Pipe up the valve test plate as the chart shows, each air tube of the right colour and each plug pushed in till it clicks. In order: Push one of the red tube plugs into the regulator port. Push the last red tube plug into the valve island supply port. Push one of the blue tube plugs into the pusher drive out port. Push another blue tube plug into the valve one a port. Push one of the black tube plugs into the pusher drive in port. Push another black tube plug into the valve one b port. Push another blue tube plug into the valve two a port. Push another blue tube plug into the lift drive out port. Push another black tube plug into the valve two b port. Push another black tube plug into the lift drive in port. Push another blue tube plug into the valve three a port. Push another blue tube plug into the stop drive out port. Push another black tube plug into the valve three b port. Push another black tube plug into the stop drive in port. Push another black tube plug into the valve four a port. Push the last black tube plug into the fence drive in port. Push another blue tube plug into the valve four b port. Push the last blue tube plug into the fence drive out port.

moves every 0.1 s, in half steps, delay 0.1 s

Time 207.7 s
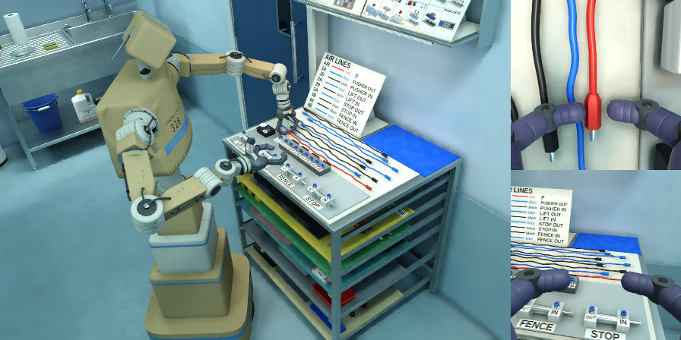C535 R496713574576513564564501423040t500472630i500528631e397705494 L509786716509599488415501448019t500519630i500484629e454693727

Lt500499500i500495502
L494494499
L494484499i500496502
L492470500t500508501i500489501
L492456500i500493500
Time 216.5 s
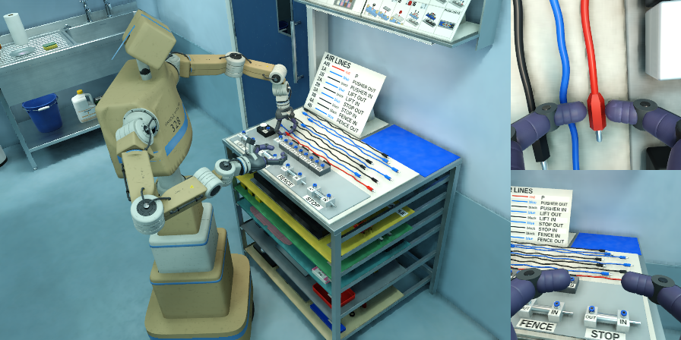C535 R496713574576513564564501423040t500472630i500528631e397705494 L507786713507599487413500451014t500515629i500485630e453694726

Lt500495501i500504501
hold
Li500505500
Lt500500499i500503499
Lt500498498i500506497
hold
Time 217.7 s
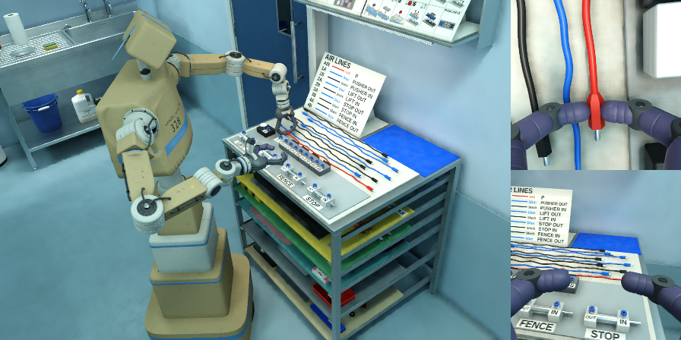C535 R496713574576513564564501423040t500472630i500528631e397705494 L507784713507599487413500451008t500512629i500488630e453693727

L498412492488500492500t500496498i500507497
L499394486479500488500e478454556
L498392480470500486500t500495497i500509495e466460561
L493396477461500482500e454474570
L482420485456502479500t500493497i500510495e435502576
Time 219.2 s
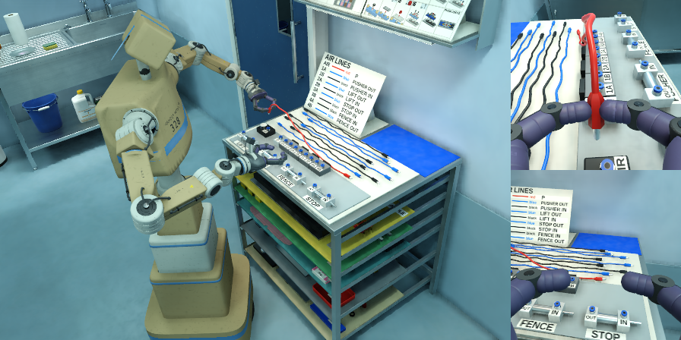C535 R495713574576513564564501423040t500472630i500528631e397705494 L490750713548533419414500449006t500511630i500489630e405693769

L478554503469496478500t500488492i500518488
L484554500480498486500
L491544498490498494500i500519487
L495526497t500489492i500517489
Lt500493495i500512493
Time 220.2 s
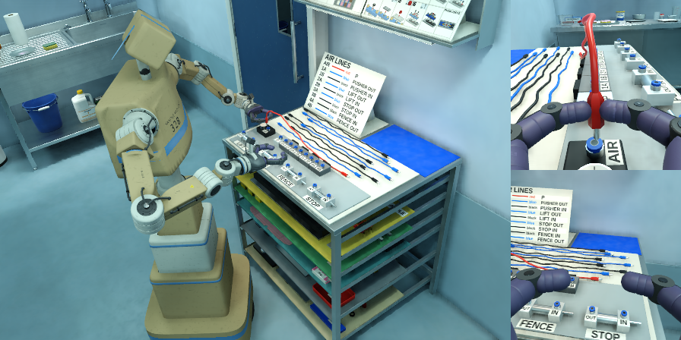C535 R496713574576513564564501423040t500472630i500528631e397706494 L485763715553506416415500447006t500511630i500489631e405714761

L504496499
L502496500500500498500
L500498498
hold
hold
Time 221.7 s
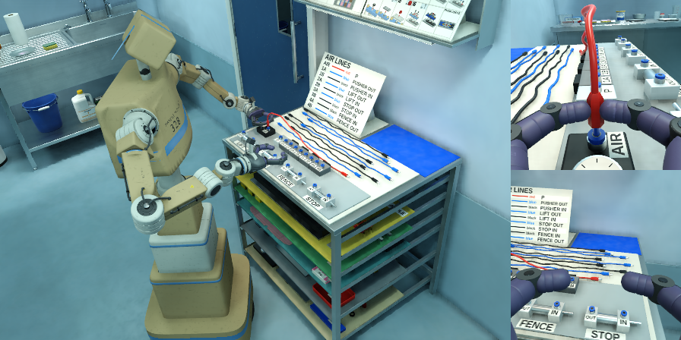C535 R496713574576513564564501423040t500472630i500528631e397706494 L486767714553505415415500447006t500511630i500488631e407718758

L495506507t500493495i500512493
L497504505t500491494i500514491
L497502503t500490493i500516490
Lt500489492i500518488
Lt500487491i500520487
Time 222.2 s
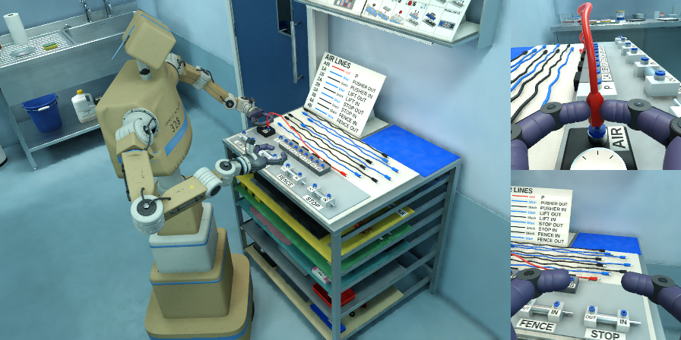C535 R496713574576513564564501423040t500472630i500528631e397706494 L486768715553505415415500447006t500511630i500488631e407719757

hold
Lt500486490i500521485
L496500501
L496502501
L496508501
L496514501
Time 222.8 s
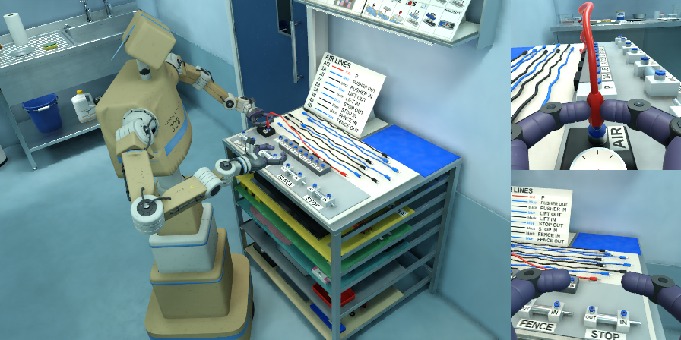C535 R496713574576513564564501423040t500472630i500528631e397706494 L486768715553505415415500447006t500511630i500488631e407719757

L496518501
L495520503
L495516503
L495512503
L495506503
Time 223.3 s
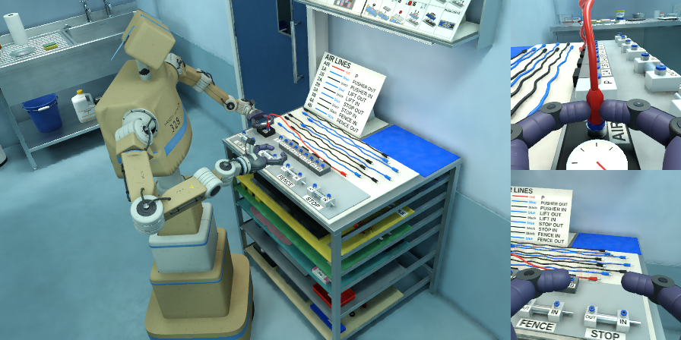C535 R496713574576513564564501423040t500472630i500528631e398706494 L486771714553504415415501447006t500511630i500489631e408722755

L495504503
hold
hold
L496500501
L498496500t500489493i500517489
L498494500t500492495i500513492
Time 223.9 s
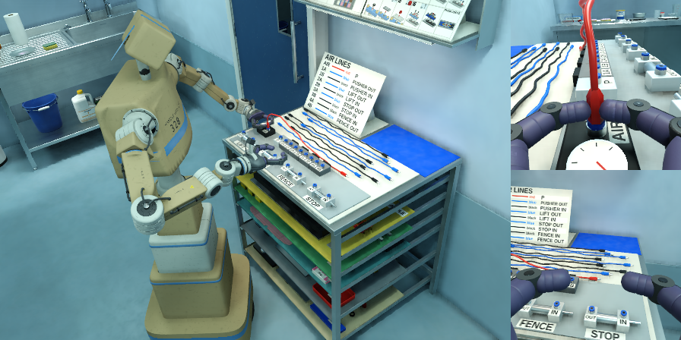C535 R496713574576513564564501423040t500472630i500528631e397706494 L486771714553505415415500447006t500511630i500489631e407721756

L498492500t500494496i500510494
Lt500496497i500507496
L498492500i500506496
Lt500496497
Li500505497
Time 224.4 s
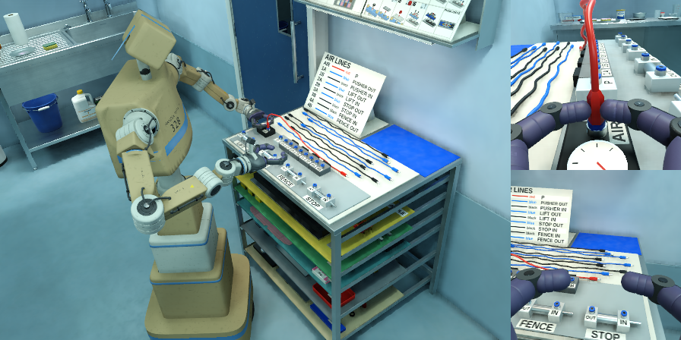C535 R496713574576513563564501423040t500472630i500528631e397706494 L486770715553505415415500447006t500512630i500489631e407721756

L498496498t500497498
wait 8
Lt500499499i500502499
Lt500501500i500499500
Lt500503500i500498500
Lt500505500i500495500
Lt500508500i500491500
Li500493500
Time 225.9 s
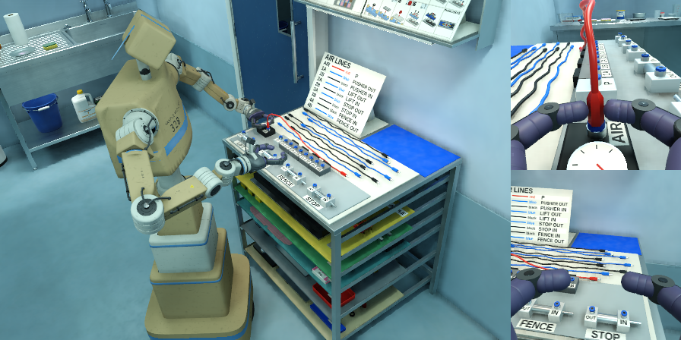C535 R496713574576513564564501423040t500472630i500528631e397706494 L486770714553505415415500447013t500515630i500485631e407721756

hold
hold
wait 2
L495496503
L492492510
L484484522
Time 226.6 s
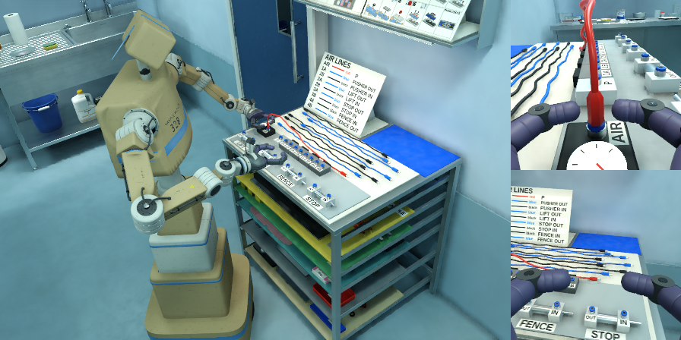C535 R496713574576513564564501423040t500472630i500528631e397706494 L486770715553505415415500447025t500521630i500480631e407720756

L477474534t500501500
L475446534500500500500t500508500i500492500
L479414525
L487392505500500500500
L498384484500498500500
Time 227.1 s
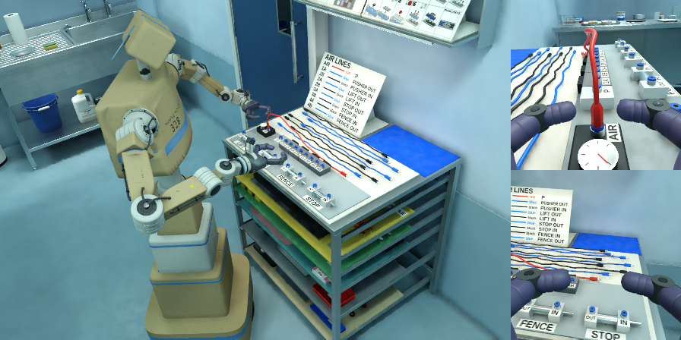C535 R496713574576513564564501423040t500472630i500528631e397706494 L481759722554506416416500446035t500527630i500475631e401711764

L509386465
L516388453
L522400442500498500500
L530410426
L533420417500498500500
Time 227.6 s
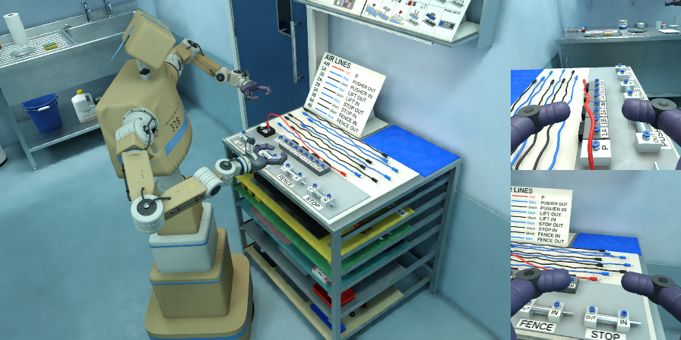C535 R496713574576513563564501423040t500472630i500528631e397706494 L485730713555506417417500445041t500529630i500472631e397688772

L534420414502496500500
L531420417
L530418413502496500500
L532420415
L535420416500496502500
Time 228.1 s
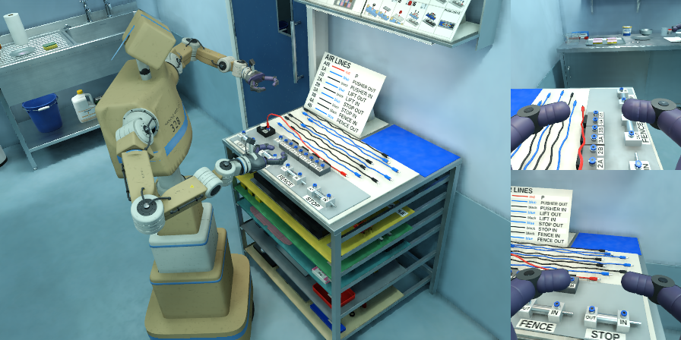C535 R496713574576513563564501423040t500472630i500528631e397706494 L494709690558507419418500442041t500529630i500472631e401689771

L531432427502496502500
L522446442502496500500
L512464462
L505482485500498500500
hold
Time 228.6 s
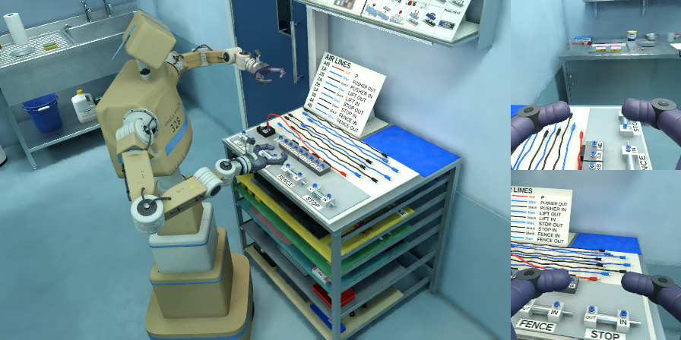C535 R496713574576513563564501423040t500472630i500528631e397706494 L501694673560508421420501440041t500529630i500472631e414697765

hold
hold
L498498498 B500499503
B501498510
B501495519
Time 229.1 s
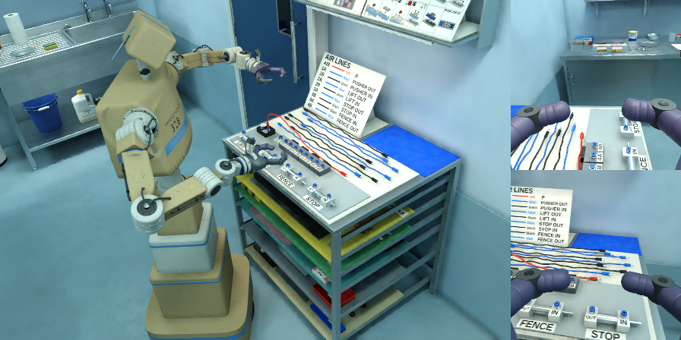C535 R496713574576513564564501423040t500472630i500528631e398705494 L501694673561508421421500439041t500529630i500472631e415697765

B502492529
B503490539
B503489547
B504486556
B504484563
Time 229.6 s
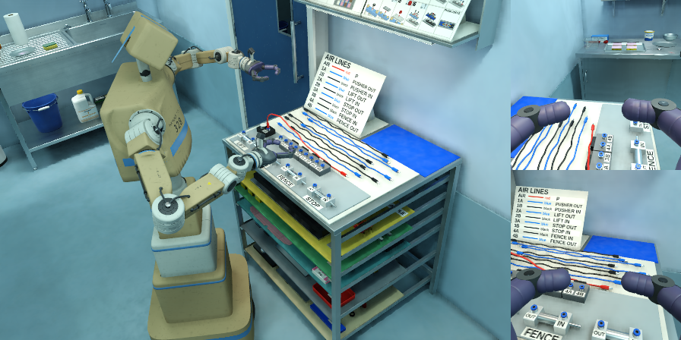C535 R503713584568513572573501432040t500472630i500528631e415706493 L497694683570508429429500430041t500529630i500472631e399697764

B505483568
B506482573
B506481578
B506480581
B506480581
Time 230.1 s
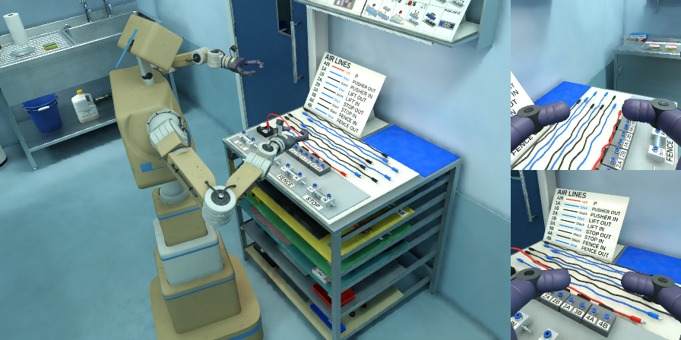C535 R512713606549513586587501450040t500472630i500528631e453706498 L484694701584508447447500415041t500529630i500472631e367697755

B506480582
B506481579
B506481579
B505482573
B505482570
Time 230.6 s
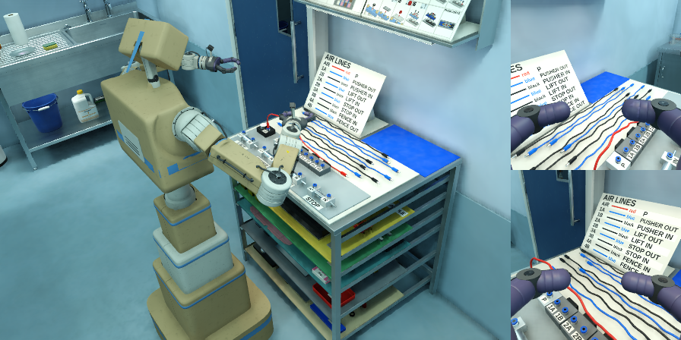C535 R517713639519513597598501481040t500472630i500528631e492706515 L459694720597508477477500403041t500529630i500472631e334697736

B505484562
B504486557
B503488548
B503490540
B502493530
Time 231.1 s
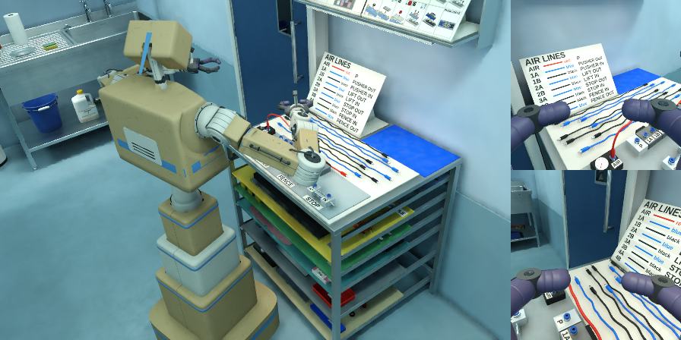C535 R514713662496513599600501504040t500472630i500528631e517706536 L439694727600508500500500400041t500529630i500472631e313697715

B501495521
B501497511
hold
hold
hold
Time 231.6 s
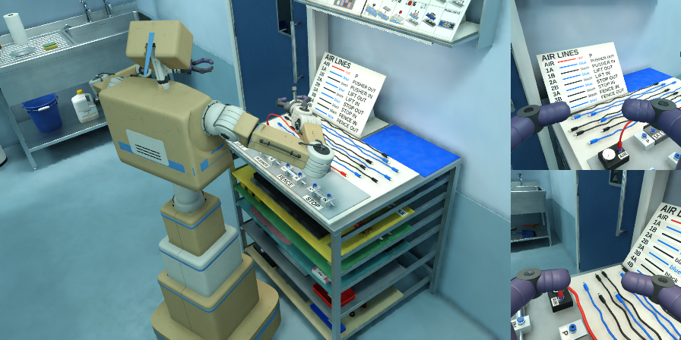C535 R512713669489513599599501511040t500472630i500528631e524705543 L433694729599508506506500400041t500529630i500472631e308697708

R500496498498498500500
R503496495491492498500
R508496492483484496500
R523498483474476494500
R538498469465470491500
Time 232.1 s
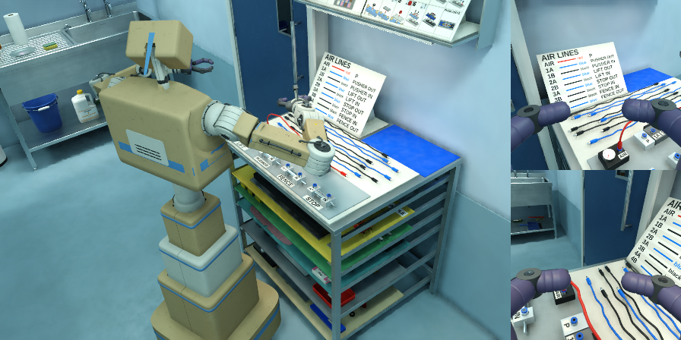C535 R513713668484519597599500517040t500472630i500528631e525702544 L433694729599508506506500400041t500529630i500472631e308697708

R553498453461468490500
R561500443458472487500
R569506431457480483500
R573514424455486481500e516440544
R573526424454492479500e515434542
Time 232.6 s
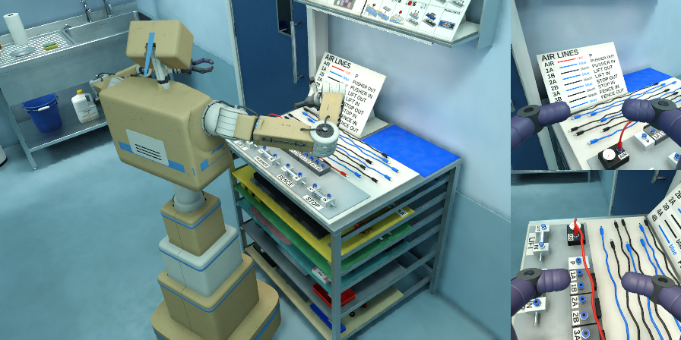C535 R527715655466552578592500540040t500472630i500528631e530690551 L433694729599508506506500400041t500529630i500472631e308697708

R572536427452496478500e512430542
R567546434452492476500e506428554
R561552443454488476500e502430563
R555562453455486473500e497442570
R548572457455484471500e494458573
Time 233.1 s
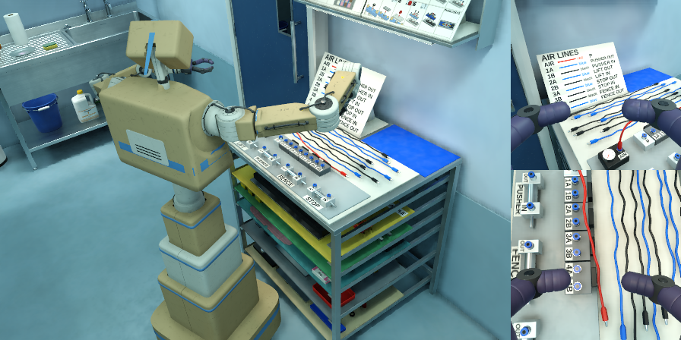C535 R544726638472581551589501546040t500472630i500528631e532672561 L433694729599508506506501400041t500529630i500472631e308697708

R541586462457486471500e493478569
R534598470461488472500e493502569
R524610478465488473500
R514610489470488476500
R507600494480490484500
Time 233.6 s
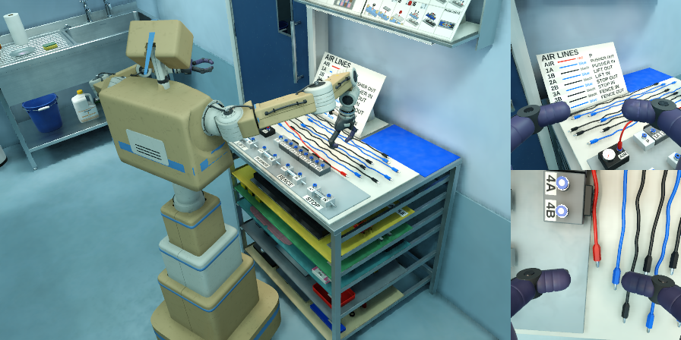C535 R557752626491599511582501557040t500472630i500528631e531669578 L433694729599508506506500400041t500529630i500472631e308697708

R501588496489494488500
R499568496
R497548497
R498524498
R498506498500500500500
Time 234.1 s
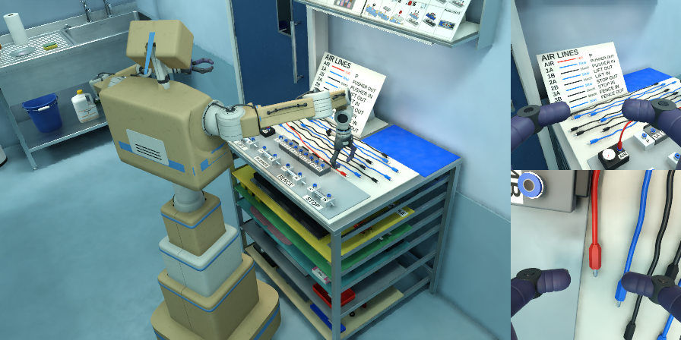C535 R558774625499600501580501560040t500472630i500528631e530680585 L433694729599508506506500400041t500529630i500472631e308697708

hold
hold
R497516497500494498500t500505500i500495500
R499536496500488498500
R499540496i500495500
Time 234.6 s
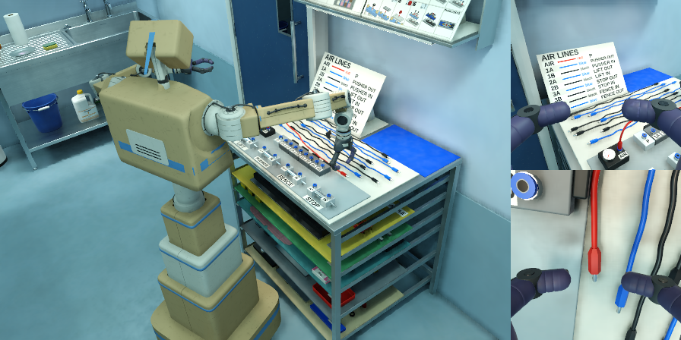C535 R558776625499600500579501562039t500473630i500528631e530682586 L433694729599508506506500400041t500529630i500472631e308697708

R497532497t500503500i500495500
R497522497i500495500
R500514498500500500500t500502500
R505506503t500503500i500497500
R510502508t500499500i500499500
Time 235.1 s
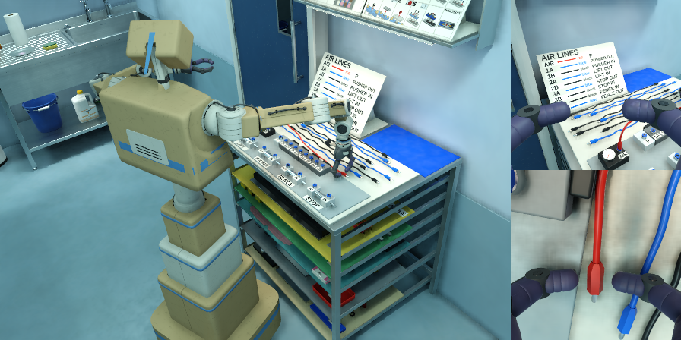C535 R558785625499600500576501565025t500478630i500520631e529687589 L433694729599508506506500400041t500529630i500472631e308697708

R513502511t500501499i500495498
R513502511t500504498i500490496
Rt500507497i500488494
R497500497t500501502i500503502
R494502493t500499502
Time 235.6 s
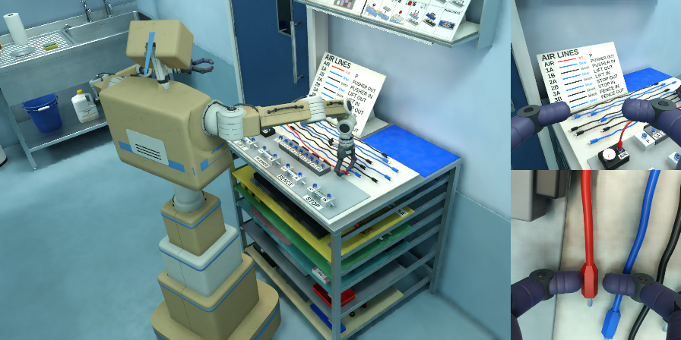C535 R562785628499600500576501565012t500483628i500511627e525690595 L433694729599508506506500400041t500529630i500472631e308697708

R497502495t500497502i500509504
Rt500497502i500507502
Ri500506502
Rt500496503
Rt500505502i500496501
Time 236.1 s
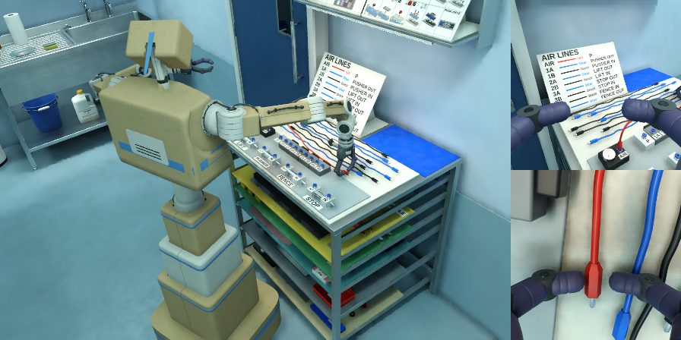C535 R561786627499600500576501565020t500483629i500519630e526690595 L433694729599508506506500400041t500529630i500472631e308697708

R495504495t500505501i500495500
Ri500494500
R497504497t500503500i500494499
Rt500502501i500494499
Rt500499501
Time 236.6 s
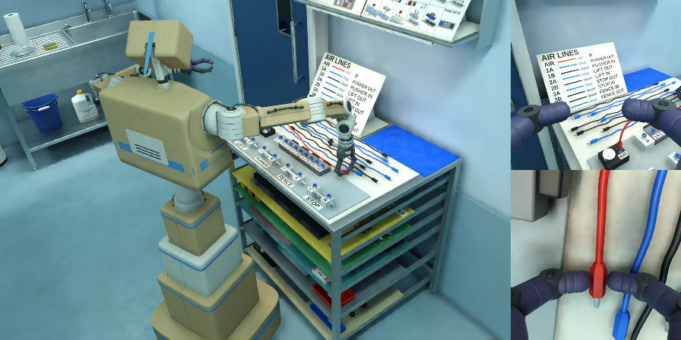C535 R561786627499600500576501565011t500488629i500516631e526690595 L433694729599508506506500400041t500529630i500472631e308697708

Rt500500499i500496498
Rt500502499i500494497
Rt500502499i500494497
hold
hold
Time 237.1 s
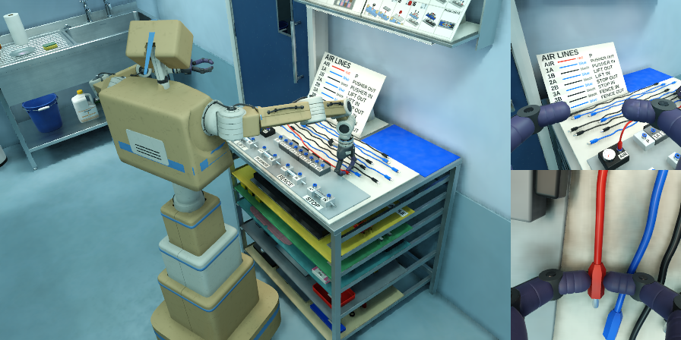C535 R561786627499600500576501565009t500488629i500513630e526690595 L433694729599508506506500400041t500529630i500472631e308697708

R497492495
R495480495
R495458497
R492438500502502502500t500503499i500495498e511454483
R485412507508504508500t500503498i500494497
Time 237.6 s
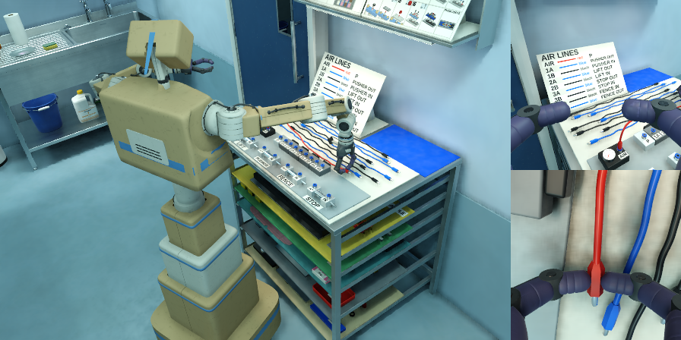C535 R561782627499600500576501565008t500488629i500512630e527687593 L433694729599508506506500400041t500529630i500472631e308697708

R479392515513506511500t500504498i500493497
R467388528518508515500t500505497i500492496
R456394541520508518500i500491496
R448406553523508521500t500506497i500490495e501460485
R442420560528510523500t500507496e501470479
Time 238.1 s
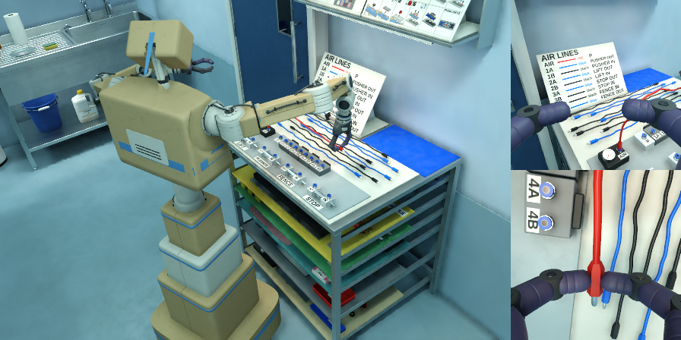C535 R555756634490599514580500560007t500488630i500511630e530672583 L433694729599508506506500400041t500529630i500472631e308697708

R433434566532512524500i500489494e504490472
R428450572534514525500t500508495i500488493e509516467
R421470577539514526500
R416486582540516524500t500509495i500486492
R415494587540516524500
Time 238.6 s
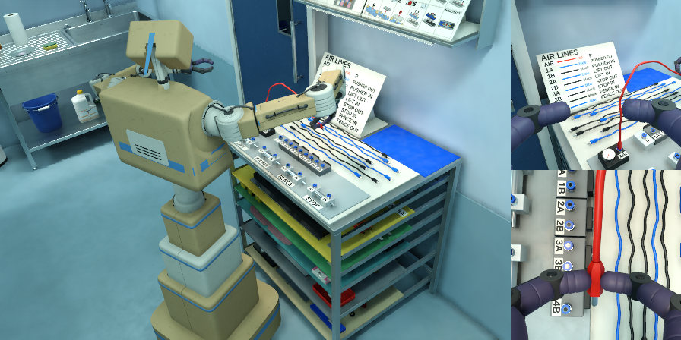C535 R536740654474587543586500551007t500488630i500511630e532671575 L433694729599508506506500400041t500529630i500472631e308697708

R417498586540514522500t500510494i500485490
R418500582539512520500
R416502580541510519500t500510493i500483489
R419510578541512517500e490564512
R422524575543516517500t500511493i500482488
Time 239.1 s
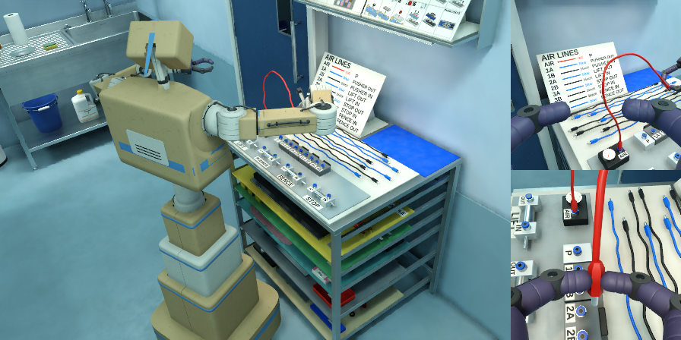C535 R514739678467561572591501541006t500489630i500511630e532687572 L433694729599508506506500400041t500529630i500472631e308697708

R429548567545520517500
R439572557544524515500t500512492i500481487
R462582531535522511500
R479582509526516506500
R492570500515510503500
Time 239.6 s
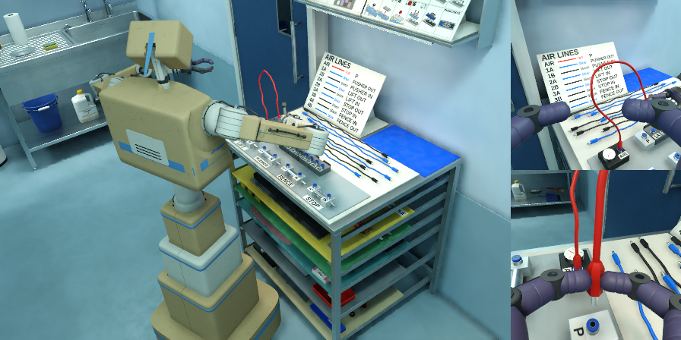C535 R498752696475528593597501526006t500489630i500511630e524712577 L433694729599508506506500400041t500529630i500472631e308697708

R497550497e474532514
R500526498
R500508498
hold
hold
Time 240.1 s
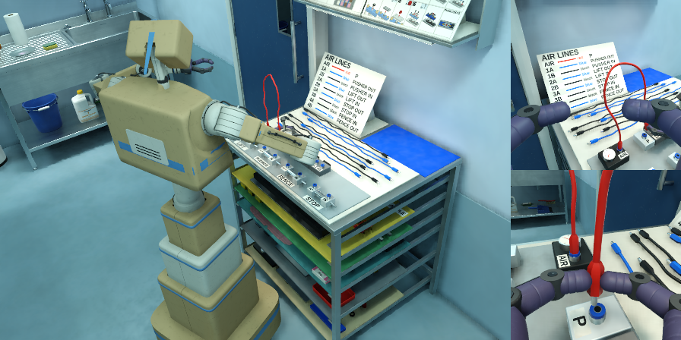C535 R497763696478522595598501522006t500489630i500511630e518720579 L433694729599508506506500400041t500529630i500472631e308697708

hold
hold
hold
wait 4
R502500502
R505502503
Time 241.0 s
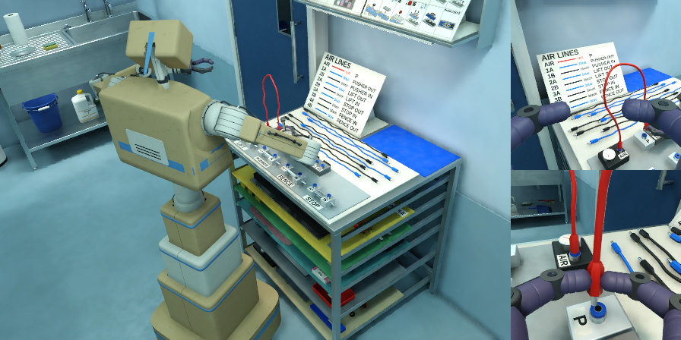C535 R497763696478522595598501522006t500489630i500511630e518720579 L433694729599508506506500400041t500529630i500472631e308697708

R505502503
hold
hold
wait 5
R500504498
R500510500
